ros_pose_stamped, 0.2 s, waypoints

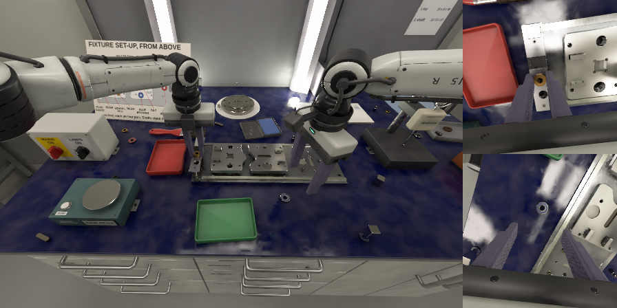R 448 -182 101, 0 0 -100, 96 28 0, 76. L 580 110 55, 0 0 -100, -1 -100 0, 21. Base. Head 0 46. Camera 151 0 485, 70 0 -72, 0 -100 0
right_pose: {position: {x: 0.4485, y: -0.1815, z: 0.1008}, orientation: {x: 0.600, y: 0.800, z: -0.001, w: 0.002}}
right_gripper: {position: 0.0759}
left_pose: {position: {x: 0.5800, y: 0.1097, z: 0.0547}, orientation: {x: -1.000, y: 0.004, z: -0.001, w: 0.002}}
left_gripper: {position: 0.0209}
base: {forward: 0.0000, left: 0.0000, turn_left: 0.000}
head: {pan: -0.002, tilt: 0.797}

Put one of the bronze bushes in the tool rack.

right_pose: {position: {x: 0.4484, y: -0.1818, z: 0.1011}, orientation: {x: 0.600, y: 0.800, z: -0.001, w: 0.002}}
left_pose: {position: {x: 0.5790, y: 0.1097, z: 0.0527}, orientation: {x: -1.000, y: 0.004, z: 0.000, w: 0.002}}
left_gripper: {position: 0.0158}
